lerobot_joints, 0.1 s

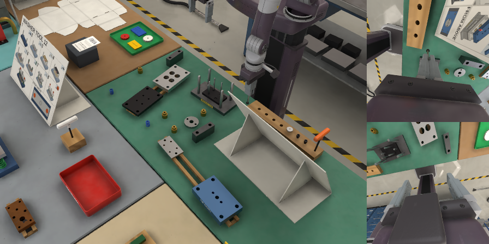R joints -18 12 7 130 0 30 18, 333 -101 1152, 0 0 -100, 0 -100 0, 94. L joints 11 24 44 100 -4 12 -94, 371 254 991, 0 1 -100, 100 7 0, 5. Torso joints 877. Base. Camera 1239 919 1974, -42 -53 -74, -78 62 0
{"right_j1.pos": -17.8, "right_j2.pos": 12.4, "right_j3.pos": 7.2, "right_j4.pos": 130.4, "right_j5.pos": -0.2, "right_j6.pos": 30.0, "right_j7.pos": 17.9, "right_grip.pos": 100, "left_j1.pos": 11.2, "left_j2.pos": 23.9, "left_j3.pos": 44.2, "left_j4.pos": 99.7, "left_j5.pos": -4.0, "left_j6.pos": 12.0, "left_j7.pos": -93.5, "left_grip.pos": 5, "t1.pos": 877.2, "forward.pos": 0.0, "left.pos": 0.0, "turn_left.pos": 0.0}

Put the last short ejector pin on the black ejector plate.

{"right_j1.pos": -17.7, "right_j2.pos": 12.5, "right_j3.pos": 7.2, "right_j4.pos": 130.4, "right_j5.pos": 0.0, "right_j6.pos": 30.0, "right_j7.pos": 17.7, "right_grip.pos": 100, "left_j1.pos": 2.6, "left_j2.pos": 24.6, "left_j3.pos": 42.7, "left_j4.pos": 98.4, "left_j5.pos": -0.3, "left_j6.pos": 14.2, "left_j7.pos": -87.6, "left_grip.pos": 0, "t1.pos": 877.2, "forward.pos": 0.0, "left.pos": 0.0, "turn_left.pos": 0.0}
